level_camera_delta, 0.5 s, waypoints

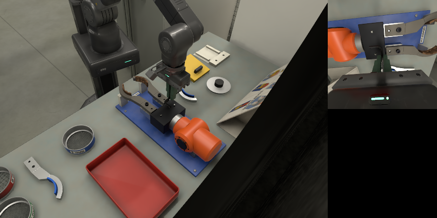R 37 601 580, 0 100 0, -71 0 71, 6. Base. Camera 723, 1 76 65, 100 -2 0

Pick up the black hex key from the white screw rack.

R502510504500500500498
